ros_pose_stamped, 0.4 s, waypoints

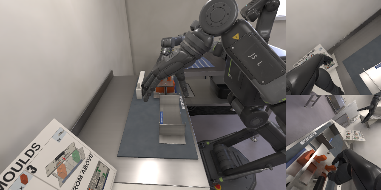R 488 -97 128, 33 2 -94, 1 100 2, 14, tips 14 26 125, 15 68 126, 7 42 70, -9 40 62, -21 39 56. L 479 380 302, 0 0 -100, -100 0 0, 96, tips 15 12 123, 21 -106 124, 4 -106 125, -13 -107 122, -28 -104 102. Base. Camera 501 747 534, 11 -84 -54, -99 -8 -8
right_pose: {position: {x: 0.4883, y: -0.0966, z: 0.1280}, orientation: {x: 0.008, y: 0.986, z: 0.011, w: 0.166}}
right_gripper: {position: 0.0139}
right_thumb: {thumb_x: 0.0144, thumb_y: 0.0260, thumb_z: 0.1248}
right_index: {index_x: 0.0152, index_y: 0.0676, index_z: 0.1259}
right_middle: {middle_x: 0.0067, middle_y: 0.0422, middle_z: 0.0703}
right_ring: {ring_x: -0.0095, ring_y: 0.0400, ring_z: 0.0619}
right_little: {little_x: -0.0213, little_y: 0.0391, little_z: 0.0563}
left_pose: {position: {x: 0.4791, y: 0.3801, z: 0.3020}, orientation: {x: 0.707, y: -0.707, z: -0.001, w: 0.001}}
left_gripper: {position: 0.0960}
left_thumb: {thumb_x: 0.0151, thumb_y: 0.0120, thumb_z: 0.1231}
left_index: {index_x: 0.0211, index_y: -0.1057, index_z: 0.1242}
left_middle: {middle_x: 0.0040, middle_y: -0.1062, middle_z: 0.1253}
left_ring: {ring_x: -0.0125, ring_y: -0.1069, ring_z: 0.1215}
left_little: {little_x: -0.0281, little_y: -0.1044, little_z: 0.1022}
base: {forward: 0.0000, left: 0.0000, turn_left: 0.000}

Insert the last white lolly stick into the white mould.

right_pose: {position: {x: 0.4893, y: -0.0963, z: 0.1365}, orientation: {x: 0.002, y: 0.986, z: 0.008, w: 0.166}}
right_gripper: {position: 0.0140}
right_thumb: {thumb_x: 0.0145, thumb_y: 0.0257, thumb_z: 0.1248}
right_index: {index_x: 0.0145, index_y: 0.0682, index_z: 0.1258}
right_middle: {middle_x: 0.0067, middle_y: 0.0427, middle_z: 0.0732}
right_ring: {ring_x: -0.0099, ring_y: 0.0400, ring_z: 0.0658}
right_little: {little_x: -0.0214, little_y: 0.0390, little_z: 0.0593}
left_pose: {position: {x: 0.4795, y: 0.3809, z: 0.3016}, orientation: {x: 0.707, y: -0.707, z: 0.000, w: 0.000}}
base: {forward: -0.0003, left: 0.0001, turn_left: 0.000}
